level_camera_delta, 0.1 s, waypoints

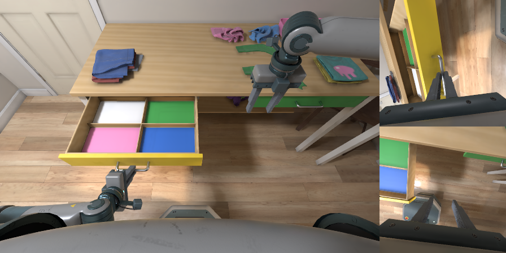R 244 458 372, 0 100 0, 100 0 0, 60. L -238 681 224, 1 70 71, 1 71 -70, 12. Base. Head 0 57. Camera 1366, 0 84 54, 100 0 0

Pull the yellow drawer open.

R500500500 L500500500500501502518 B500499500 E504499
